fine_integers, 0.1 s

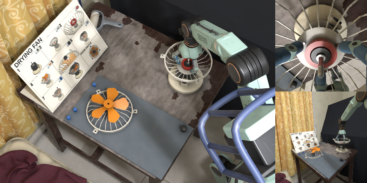R 455 -188 141, 0 0 -100, -84 -55 0, 65, tips 0 -41 146, 35 20 147, -35 21 146. Base. Camera -31 670 1664, 32 -35 -88, -76 -65 -2
45527,-18827,14109,27588,-14916,3,6547,0,-4066,14621,3519,2032,14662,-3532,2065,14637,0,0,0

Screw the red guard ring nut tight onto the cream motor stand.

45537,-18809,14094,30199,-8538,-58,6526,0,-4058,14612,3507,2050,14668,-3535,2078,14634,-7,-11,0
